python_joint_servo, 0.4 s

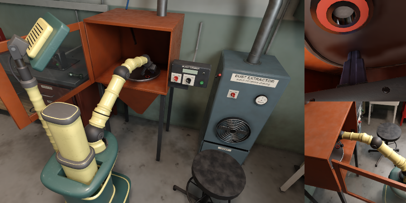R joints 10 47 2 54 -2 39 1, 816 -127 936, 64 -11 -76, 17 99 0, 0. Torso joints 480. Camera -510 -498 1636, 77 21 -60, 29 -96 3
arm.servo_j([0.180, 0.820, 0.028, 0.941, -0.028, 0.675, 0.017])
arm.gripper.move(0.000)
torso.move(0.480)

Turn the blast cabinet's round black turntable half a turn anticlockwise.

arm.servo_j([0.174, 0.940, 0.026, 0.710, -0.029, 0.789, 0.017])
